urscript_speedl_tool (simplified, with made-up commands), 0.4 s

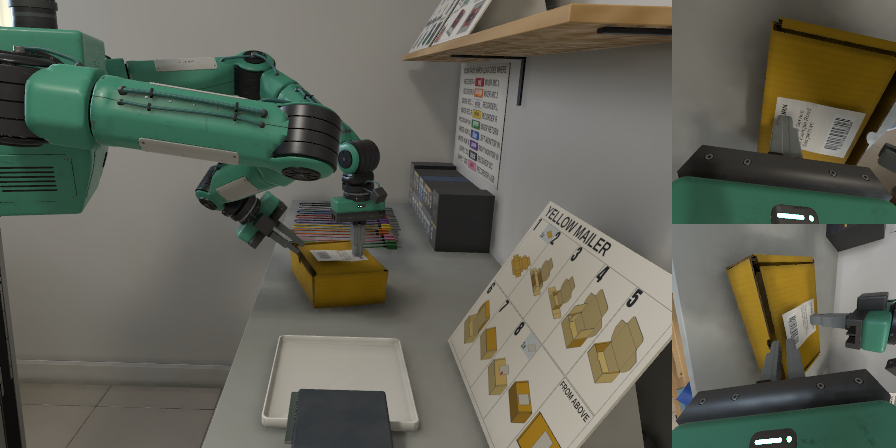R -75 357 1175, 76 62 22, 60 -79 17, 8. L 60 375 1205, 3 100 1, -96 4 -27, 0. Base. Camera 457, 1 25 97, 100 -3 0

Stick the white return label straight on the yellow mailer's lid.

right: speedl(in_tool([-0.033, -0.063, -0.006, -0.17, -0.02, 0.01]), a=5)
right: rq_move(255)
left: speedl(in_tool([0.001, 0.001, -0.010, 0.00, 0.00, 0.00]), a=5)
left: rq_move(255)
set_base([0.000, 0.000, 0.000])
